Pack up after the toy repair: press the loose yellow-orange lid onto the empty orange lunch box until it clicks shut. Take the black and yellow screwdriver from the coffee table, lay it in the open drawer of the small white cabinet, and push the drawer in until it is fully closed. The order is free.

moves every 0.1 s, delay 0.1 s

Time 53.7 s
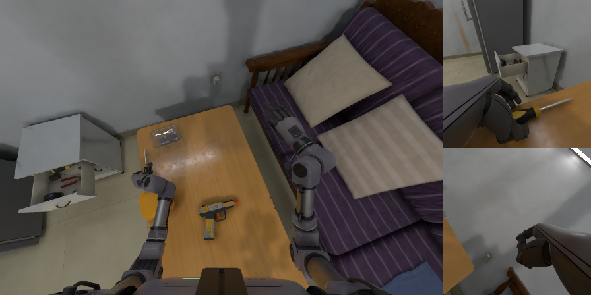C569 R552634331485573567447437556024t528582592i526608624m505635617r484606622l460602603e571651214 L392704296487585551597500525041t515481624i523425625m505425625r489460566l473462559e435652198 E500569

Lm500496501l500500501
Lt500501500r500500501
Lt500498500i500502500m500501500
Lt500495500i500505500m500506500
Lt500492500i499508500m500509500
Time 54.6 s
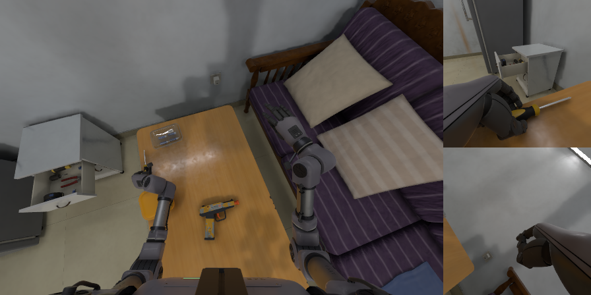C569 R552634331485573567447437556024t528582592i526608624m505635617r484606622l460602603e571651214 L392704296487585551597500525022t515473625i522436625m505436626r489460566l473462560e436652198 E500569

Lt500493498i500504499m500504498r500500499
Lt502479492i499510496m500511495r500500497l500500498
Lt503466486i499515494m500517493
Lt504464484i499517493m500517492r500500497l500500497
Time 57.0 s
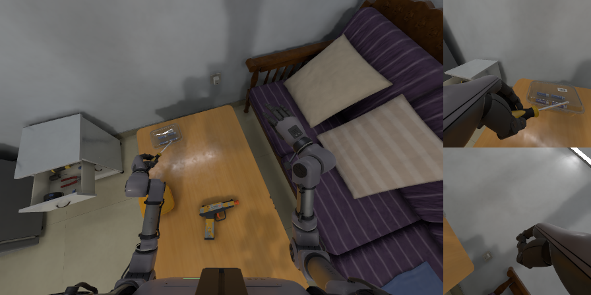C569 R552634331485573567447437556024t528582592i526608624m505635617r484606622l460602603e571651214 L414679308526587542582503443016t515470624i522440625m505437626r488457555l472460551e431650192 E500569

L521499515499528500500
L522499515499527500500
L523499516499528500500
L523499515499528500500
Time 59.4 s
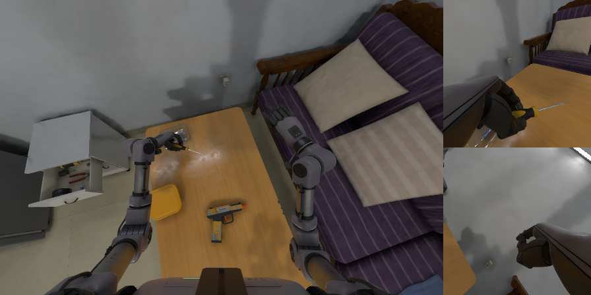C569 R552634331485573567447437556024t528582592i526608624m505635617r484606622l460602603e570651214 L444678325544589488473500404016t515470624i522440625m505437625r488457555l472460551e423648228 E500569

B518552533
B519557536
B520562539
B522566542
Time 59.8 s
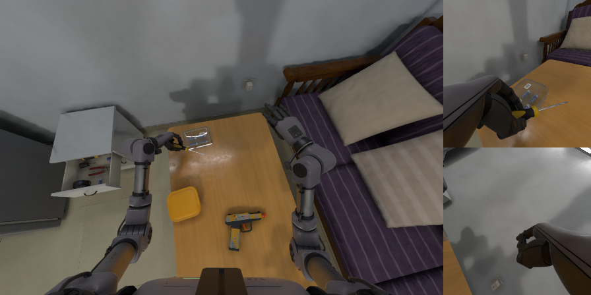C569 R552634331485573567447437556024t528582592i526608624m505635617r484606622l460602603e570651214 L444678325544589488473500404016t515470624i522441624m505438625r488457555l472460551e423648228 E500569

B523568543
B523569543
B523572545
B523571545
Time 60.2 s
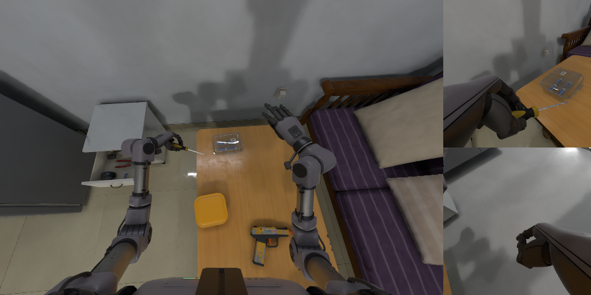C569 R552634331485573567447437556024t528582592i526608624m505635617r484606622l460602603e570651214 L444678325544589488473500404016t515470624i522441624m505438625r488457555l472460551e423648228 E500569

B523570544
B523570544
B523567542
B521562540
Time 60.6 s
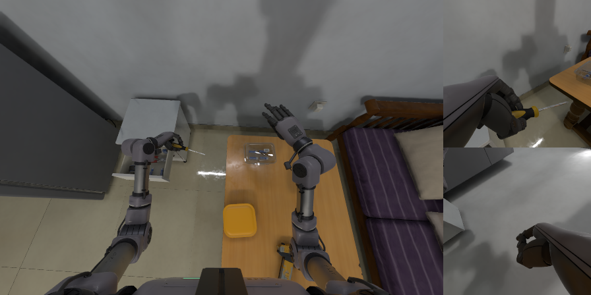C569 R552634331485573567447437556024t528582592i526608624m505635617r484606622l460602603e570651214 L444678325544589488473500404016t515470624i522441624m505438625r488457555l472460551e423648228 E500569

B520558537
B518554534
B517549531
B515543527
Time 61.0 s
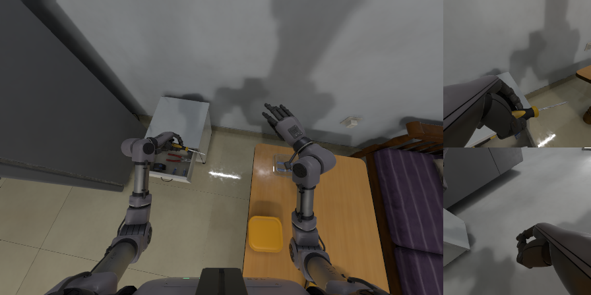C569 R552634331485573567447437556024t528582592i526608624m505635617r484606622l460602603e570651214 L444678325544589488473500404016t515470624i522441624m505438625r488457555l472460551e423648228 E500569

B513536523
B510529519
B508521514
B505514509
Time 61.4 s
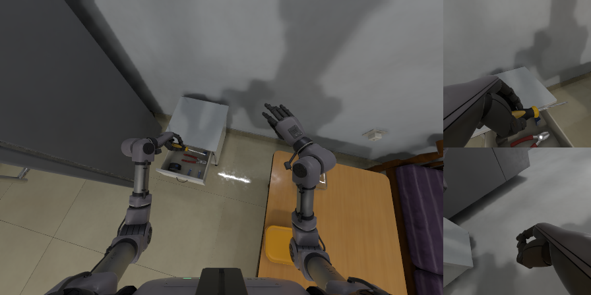C568 R552634331485573567447437556024t528582592i526608624m505635617r484606622l460602603e571651214 L444678325544589488473500404016t515470624i522441624m505438625r488457555l472460551e423648228 E500569

hold
hold
hold
hold
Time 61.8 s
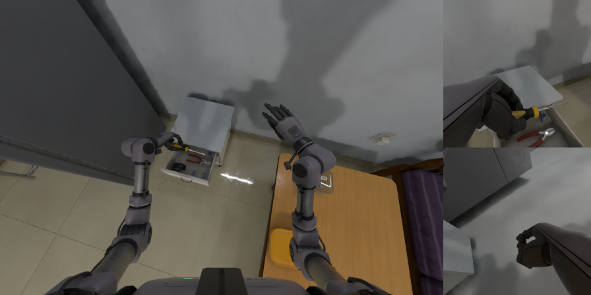C568 R552634331485573567447437556024t528582592i526608624m505635617r484606622l460602603e571651214 L443678325544589488473500404016t515470624i522441624m505438625r488457555l472460551e423648228 E500569

hold
hold
R499502500 L499502500
R501508500e500508500 L501508500e500508500
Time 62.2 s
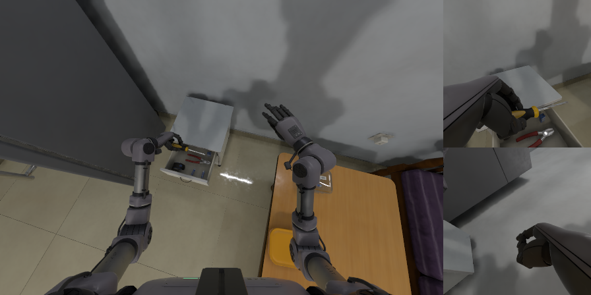C569 R552634331485573567447437556024t528582592i526608624m505635617r484606622l460602603e571651214 L444678325544589488473500404016t515470624i522441624m505438625r488457555l472460551e423648228 E500569

R501517500e501517500 L501517500e500517500
R500524500e500523499 L500523500e500523500
R499526500e499523498 L500526500e501523499
R500525500e499522498 L500525500e501522499
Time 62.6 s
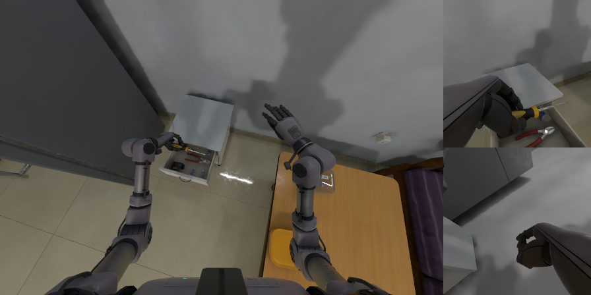C569 R552635331485573567447437556024t528582592i526608624m505635617r484606622l460602603e571651214 L444679325544589488473500404016t515470624i522441624m505438625r488457555l472460551e423648228 E500569

R500522500e500521500 L500522500e500521500
R500516500e501521503 L500516500t502476491i500507498e499521500
Re501513503 Le499513500
hold
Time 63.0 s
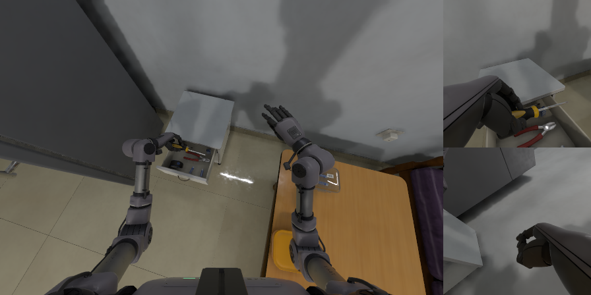C569 R552635331485573567447437556024t528582592i526608624m505635617r484606622l460602603e570651214 L444679325544589487473500404016t515470624i522441624m505438625r488457555l472460551e423648228 E500569

hold
hold
hold
L499510499
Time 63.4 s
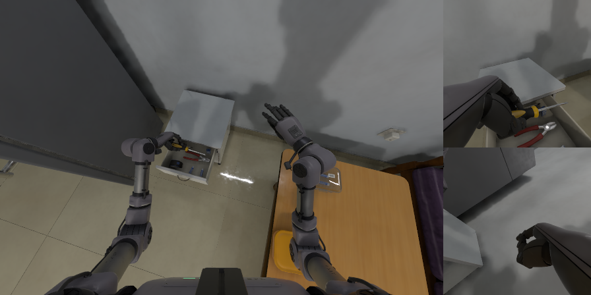C569 R552634331485573567447437556024t528582592i526608624m505635617r484606622l460602603e571651214 L444678325544589488473500404016t515470624i522440625m505437625r488457555l472460551e423648228 E500569

L498521500t501478492
L497533500500499500500
L497539500t502476491i500508497m500515493
L497543499500499500500t503473490i499510497m500517492
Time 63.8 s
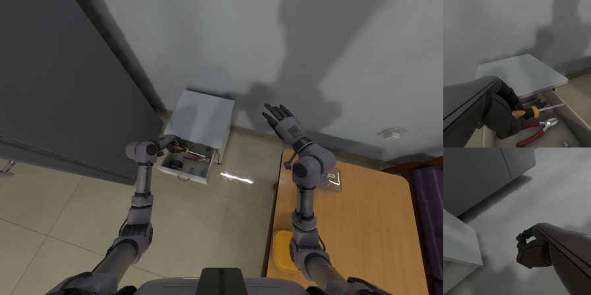C569 R552634331485573567447437556024t528582592i526608624m505635617r484606622l460602603e571651214 L443686325544589488473500404016t515470624i522440625m505437625r488457555l472460551e424649227 E500569

L498544499t503470487i499511496m500518491
L498543500t503468486i499512495m500519490
L499540500t503469487i499511496
L500534500m500519491
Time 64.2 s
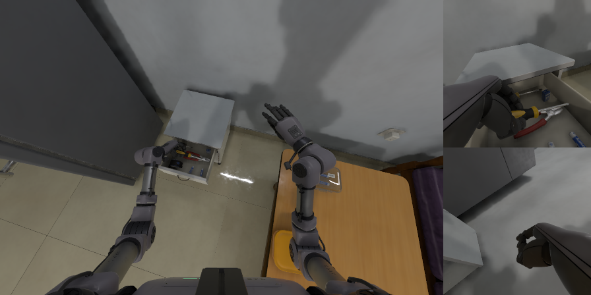C569 R552634331485573567447437556024t528582592i526608624m505635617r484606622l460602603e570651214 L442706324544589488474500403015t514469624i522441624m505437625r488457555l472460551e426649229 E500569

L500528500
L500520500t504471488i499510497m500518491
L500513500
L500505500t504472489i499509497
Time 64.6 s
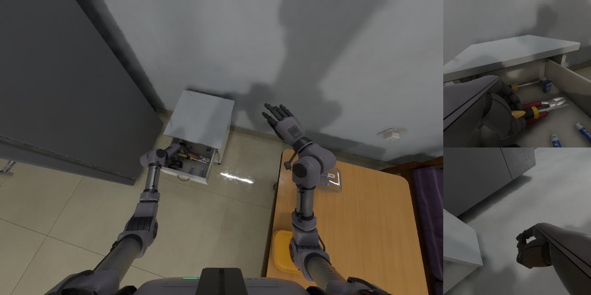C569 R552634331485573567447437556024t528582592i526608624m505635617r484606622l460602603e570651214 L442716324544589488474500403015t514469624i522441625m505437625r488457555l472460551e427648232 E500569

Lt503479493i500505498m500514494l500499500
L499500500t502482494i500504498m500513494
hold
hold
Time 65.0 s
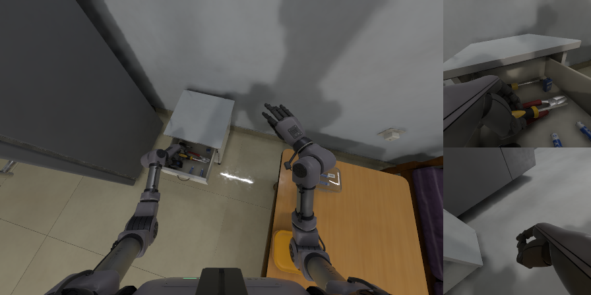C569 R552634331485573567447437556024t528582592i526608624m505635617r484606622l460602603e570651214 L442717324544589488474500403016t515470624i522440625m505437625r488457555l472459551e428648232 E500569

L500501500t502480493i500506498m500514494
L500503500t502478492i500507498m500515493
L500504500t502477492
L500505501
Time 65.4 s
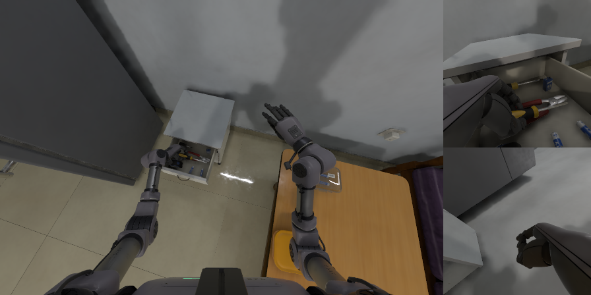C569 R552634331485573567447437556024t528582592i526608624m505635617r484606622l460602603e570651214 L442718324544589488474500403016t515470624i522440624m505437625r488457555l472459551e428648233 E500569

L500506501i500507498
L500506500
L500506500
L500506500
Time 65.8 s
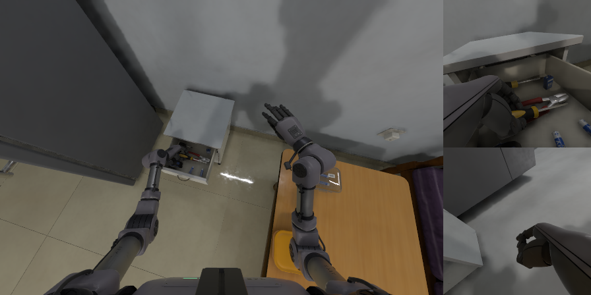C569 R552634331485573567447437556024t528582592i526608624m505635617r484606622l460602603e570651214 L442721325544589488474500403016t515470624i522440625m505437625r488457555l472459551e428648234 E500569

L500506500
R501500500 L501506499t503475491i500508497m500516492
L501507499t503472489i499509497m500518491
L502508499t504469487i499511496m500519490
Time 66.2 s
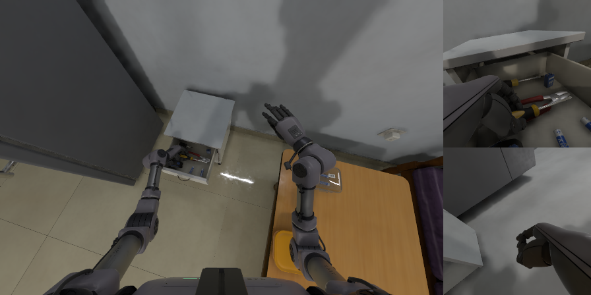C569 R552634331485573567447437556024t528582592i526608624m505635617r484606622l460602603e571651214 L442723325544589488474500403016t515470624i522441624m505437625r488457555l472459551e428647235 E500569

L502508499t504467485m500520489
L502500498i499511496
Li499515495m500517492
hold
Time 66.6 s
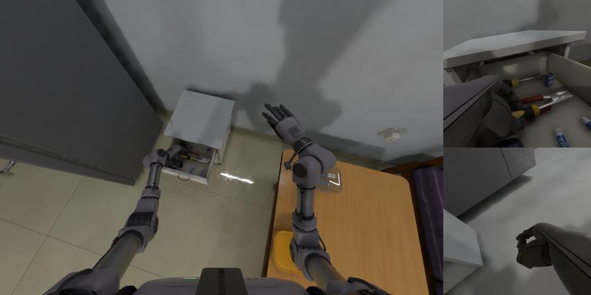C569 R552634331485573567447437556024t528582592i526608624m505635617r484606622l460602603e571651214 L442722325544589488474500403015t515469624i522441624m505437625r488457555l472459551e428647236 E500569

hold
Li499515494m500519491
hold
L502502498t502483495i499508498m500510496
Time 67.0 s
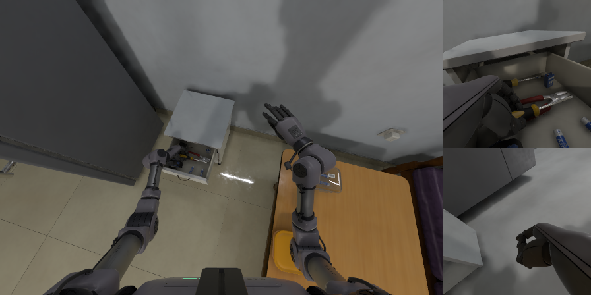C569 R552634331485573567447437556024t528582592i526608624m505635617r484606622l460602603e571651214 L442723325544589488474500403015t515469624i522441624m505437626r488457555l472459551e428647235 E500569

Lt501500500i500500501m500499500
Lt500501500i500499500
hold
Lt500500499i500499499m500500499
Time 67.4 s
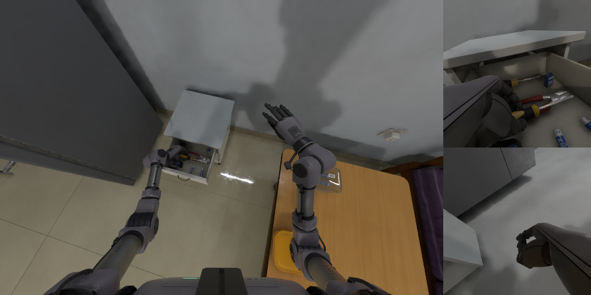C569 R552634331485573567447437556024t528582592i526608624m505635617r484606622l460602603e571651214 L442723325544589488474500403019t515471624i522439625m505435626r488457555l472459551e428647235 E500569

Li500499500m500499500
Lt500504500i500495500m500495500r500500501
Lt500508500i501490500m500492499r500502505l500502504
Lt500509501i501487500m500492499r500503506l501503505
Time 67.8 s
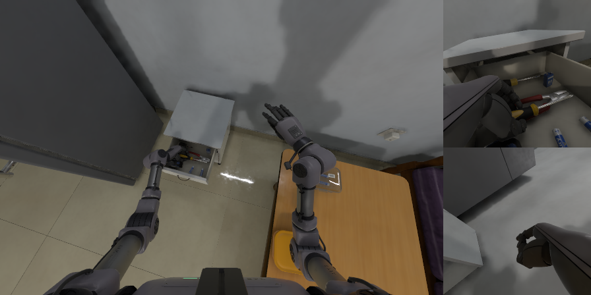C569 R552634331485573567447437556024t528582592i526608624m505635617r484606622l460602603e571651214 L442723325544589488474500403025t515474623i522435625m505431626r488457556l472459551e428647235 E500569

Lt500505501i501492501m500496500r500502507l501502506
Li500498501m500499500r500501505l500501505
Lr500500504
Li500501500
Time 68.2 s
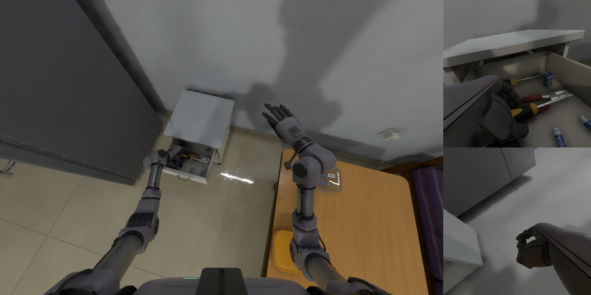C569 R552634331485573567447437556024t528582592i526608624m505635617r484606622l460602603e571651214 L442723325544589488474500403039t515480624i523426626m505426625r489460564l473462558e428647235 E500569

Ll500500501
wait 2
L500492500
L500482500
L500464500
